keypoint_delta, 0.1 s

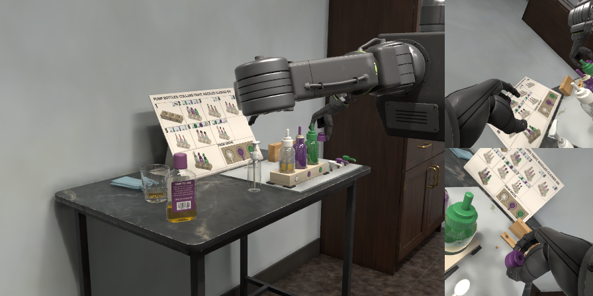R 336 281 1557, 0 100 1, -81 0 59, 29, tips 12 18 104, 20 58 105, 5 59 105, -8 35 50, -18 34 45. L 82 175 1279, -7 77 64, 8 64 -76, 25, tips 6 -21 104, 17 -79 105, 5 -37 53, -9 -36 47, -18 -35 42. Base. Camera 397, 0 20 98, 100 1 0

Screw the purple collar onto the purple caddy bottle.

R477459466488499513508499481t501516496i499492498m500493498r499500500l501500500 L500500500501503496500497503t500500500i500500500m500500500r500501500l500500500 B500500500
